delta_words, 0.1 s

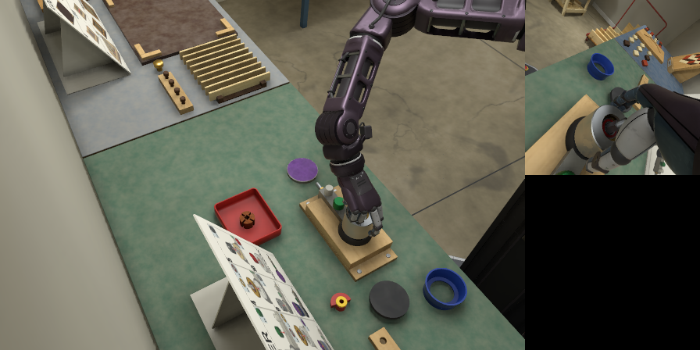R 200 762 510, -1 100 1, 55 1 -83, 73, tips 13 -3 104, 20 83 106, 6 83 105, -8 34 55, -18 33 50. Base. Camera 861, 0 78 63, 100 0 0

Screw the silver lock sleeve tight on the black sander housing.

R near 1 ccw 32 close 8t500503500i500499500m500498500r500499499l500500500 B500500500
